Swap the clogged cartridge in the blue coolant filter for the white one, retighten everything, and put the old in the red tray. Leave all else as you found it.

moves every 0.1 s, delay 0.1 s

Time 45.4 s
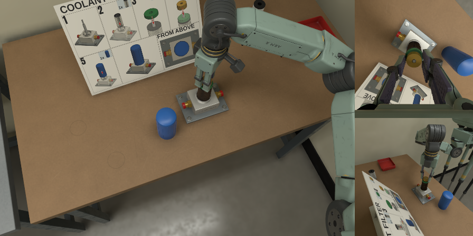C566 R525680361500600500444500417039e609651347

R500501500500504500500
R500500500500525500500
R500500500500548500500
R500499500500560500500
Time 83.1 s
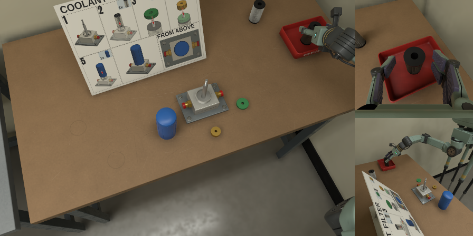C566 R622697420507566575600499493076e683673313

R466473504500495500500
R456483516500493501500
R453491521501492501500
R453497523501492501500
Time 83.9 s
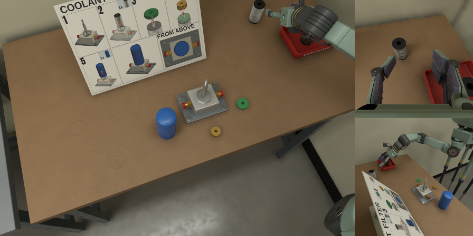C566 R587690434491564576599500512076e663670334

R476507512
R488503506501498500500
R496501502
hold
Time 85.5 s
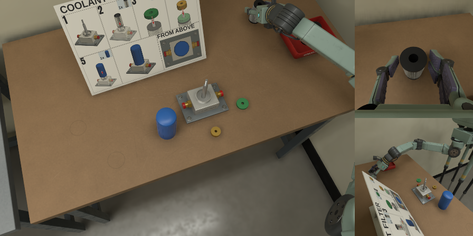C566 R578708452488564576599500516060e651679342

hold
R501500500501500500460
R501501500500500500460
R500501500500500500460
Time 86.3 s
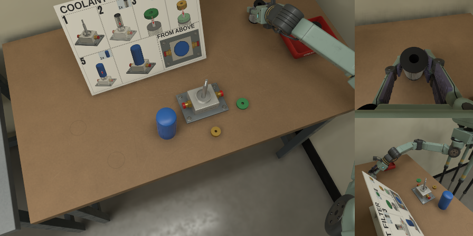C566 R578708452488563577599500516040e650679342

hold
hold
hold
R500498500
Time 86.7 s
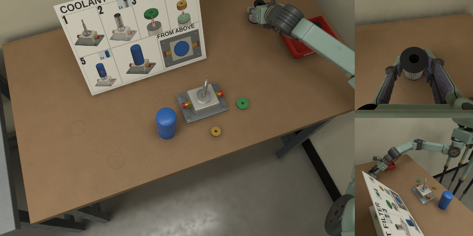C566 R578708452488563577599500516039e650679342

R500492500
R500484500
R500474500
R500468500
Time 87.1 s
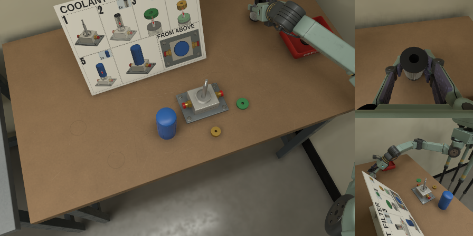C566 R578702452488563577599500516039e650676342

R500471500
R500479500
R500489500
hold
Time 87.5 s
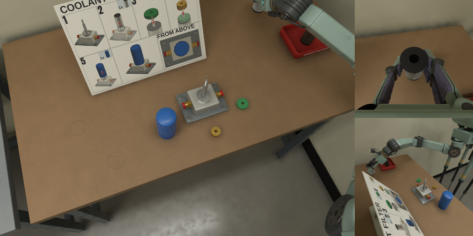C566 R578693452488563576599500516039e649672343

hold
R496496492500498500500
R490491483500497500500
R483484471499495500500
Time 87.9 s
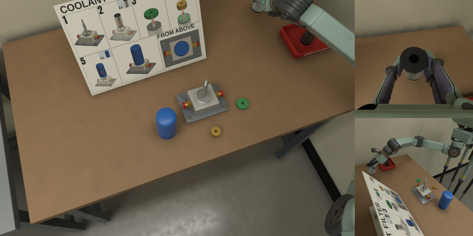C566 R577691449486563576598500518039e650671342

R477480463498493500500
R475478459498493499500
R475478457498492499500e506483494
R475478458499492500500
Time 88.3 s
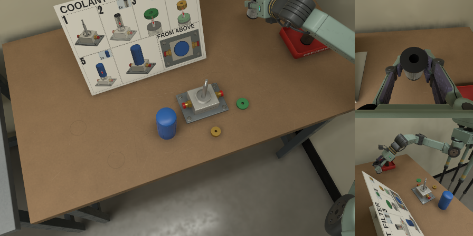C566 R567682432479564574596499528039e653665340

R475478459499492500500
R474478458499492500500
R474479457498492500500
R474481456499492500500
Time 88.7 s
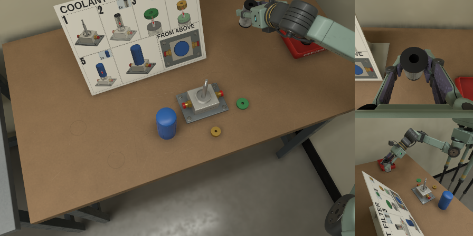C566 R556674415471565570592500538039e654660338

R473483457499492500500
R472487455500492500500
R471489454500492500500
R472492454500492500500
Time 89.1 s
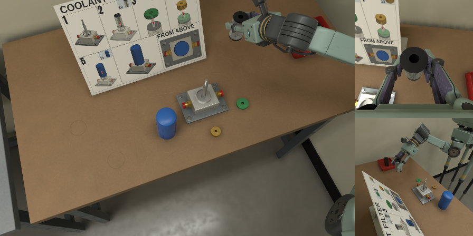C566 R547668399465565567588499547039e652656338

R472495453500492500500
R472497453500492500500
R472499454500492501500
R472500454501492501500
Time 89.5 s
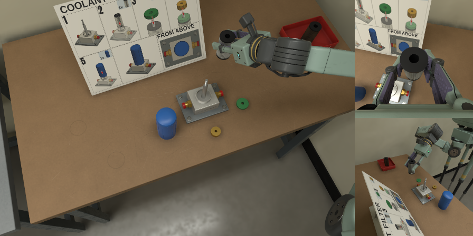C566 R534666377456565563582500558039e647652339

R474500458501493501500
R479500465500494500500
R485500476500495500500
R493500488
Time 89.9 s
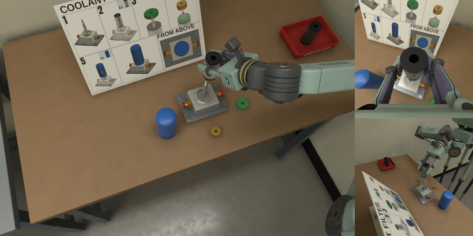C566 R525666363451564560577499564039e642649340

hold
hold
hold
R500505500
R499510500
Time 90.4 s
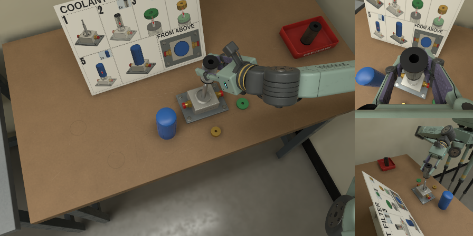C566 R524667361450563559576499565039e642649341

R499513500
R500514500
R500517500
R500520500
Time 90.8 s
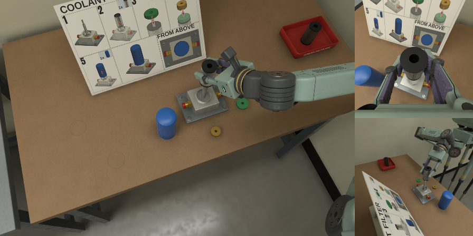C566 R524673361450563559576499565039e642652341

R500523500
R501525500
R500528500
R500531500
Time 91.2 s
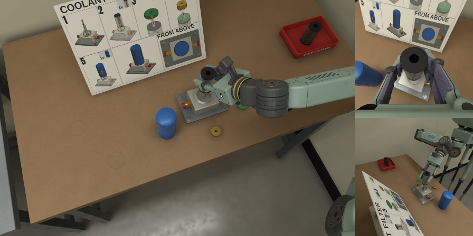C566 R524682362450563559576499565039e643655342

R500531500
R501528500
R500521500
R500514500
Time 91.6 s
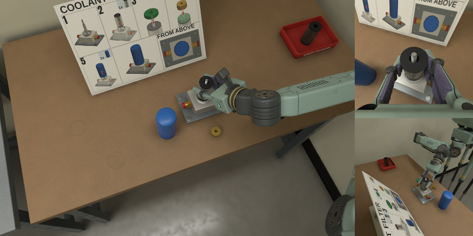C566 R524695362450563559576499565039e643662344

R500507499
hold
hold
R500502500
R500502500500500500525
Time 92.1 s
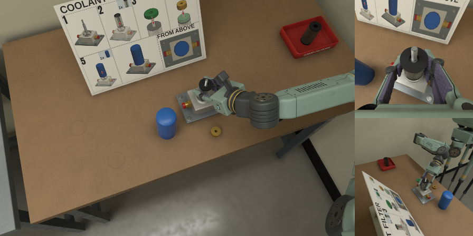C566 R524696362450563559576499565039e643663344

hold
hold
hold
hold
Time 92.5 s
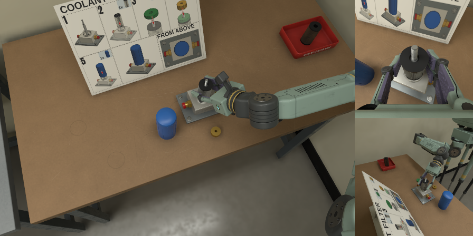C566 R524696361450563559576499565054e643663344

hold
R501499499
R506493494
R512487487500499499500
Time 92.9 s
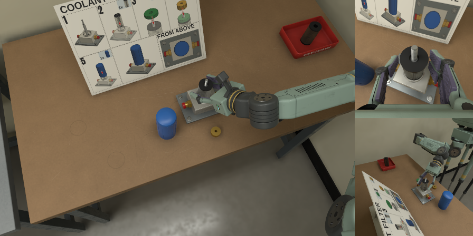C566 R524696361450563559576499565064e644663343

R520481481500496495500
R526482480501491488494
R529494490501481475500
R528508500500471465500
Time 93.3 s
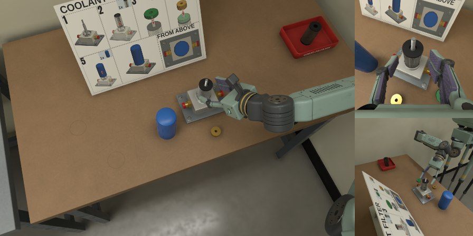C566 R532690355451566557572493569064e649658340

R528516507498462461500e504490494
R529518507496458462500e499498500
R529519508494456466500e495503504
R529518507492454468500e490504507
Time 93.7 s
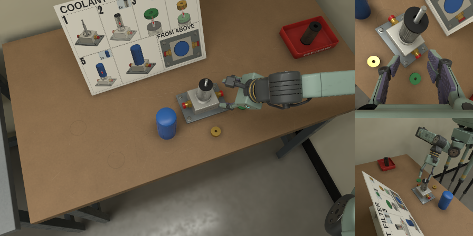C566 R545696356472590532511470595058e652653337

R528518507489454473500
R525516506487456477500
R520512505489466484500
R513508503492477490500
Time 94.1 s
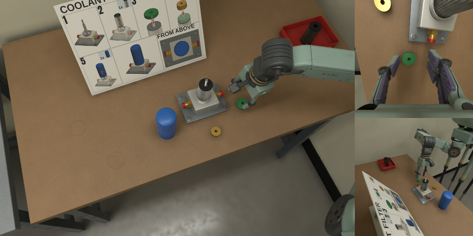C566 R556703359494600505445492583058e647657340

R507504502496488495500
hold
hold
hold
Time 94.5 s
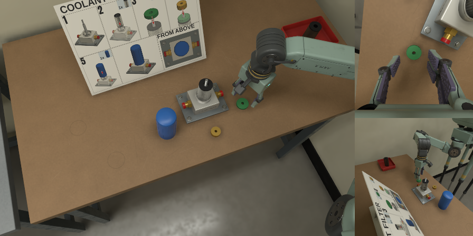C566 R559704360500600500432500574058e646658341

R500506500
R500513500
R500519500
R500521500
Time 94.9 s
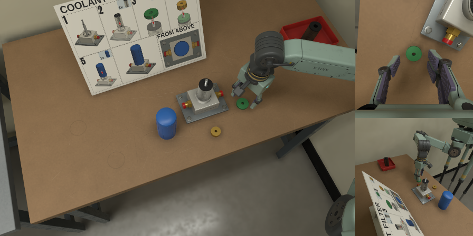C566 R559708360500600500433500574058e646660342

R500520500
R500516500
R500509500
hold
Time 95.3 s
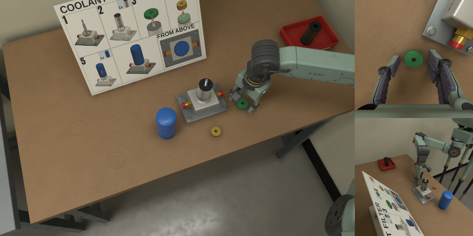C566 R559715360500600500433500574058e647663342

hold
R500499500500500500460
R500499500500500500460
R500500500500500500460
R500500500500500500460
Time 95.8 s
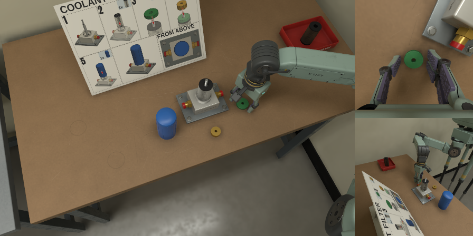C566 R559715360500600500433500574049e647663342

R500500500500500500460
R500500500500500500490
R500500500500500500490
R500500500500500500490
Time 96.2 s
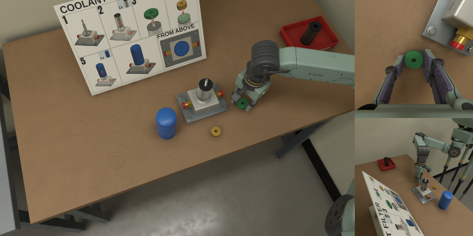C566 R559715360500600500433500574039e647663342

hold
hold
R500490500
R499479500500497500500
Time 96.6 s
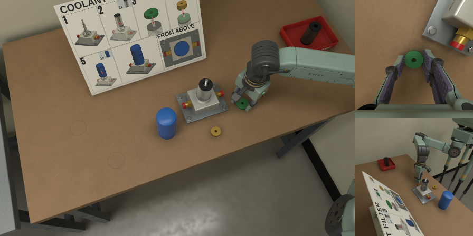C566 R559715360500600500433500574039e647662342

R494465500500487500500
R489458500500476500500
R486454501500468500500e481476501
R484451500500464500500e478470499
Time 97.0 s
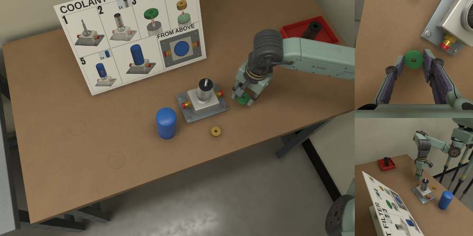C566 R556700360500600500418500557039e642655342

R482449500500461500500e474474501
R480453500501461500500
R472459501500458500500
R465468501500458499500
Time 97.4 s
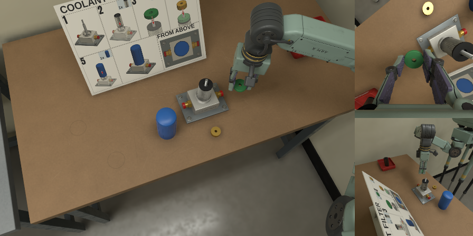C566 R548680360499600500400499504039e630647344

R457482502501459499500
R454495501501463500500e454495503
R460501501501471501500e466490498
R471501501501480501500
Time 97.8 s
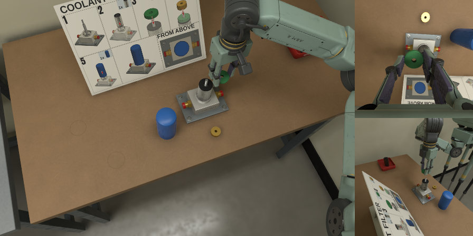C566 R530673360501600499413500450039e611644345

R486500501501490501500
hold
hold
hold
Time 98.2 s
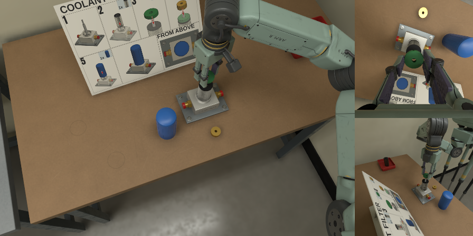C566 R525673361500600500421500439039e608644345

R500505500
R500510500
R500513500
R500512500
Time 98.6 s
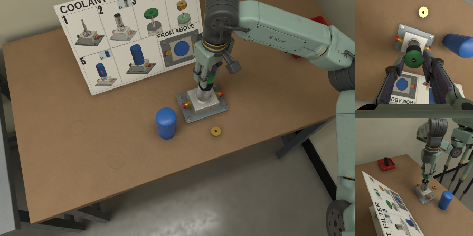C566 R525676361500600500420500439039e609646345

R500512500
R500513500
R500513500
R500511500
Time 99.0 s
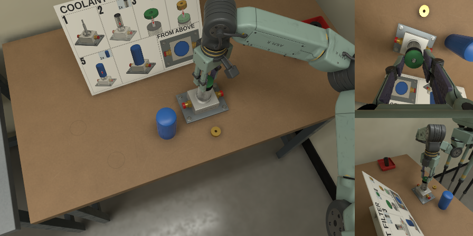C566 R525681361500600500420500440039e610648346

R501507500
hold
hold
hold
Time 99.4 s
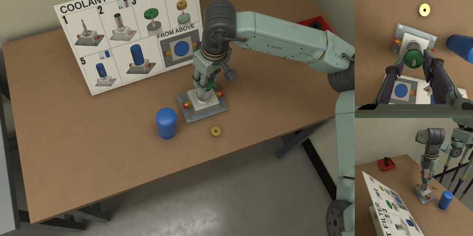C566 R525683360499600500420500440039e611649347

R500502500499500499519
hold
hold
hold
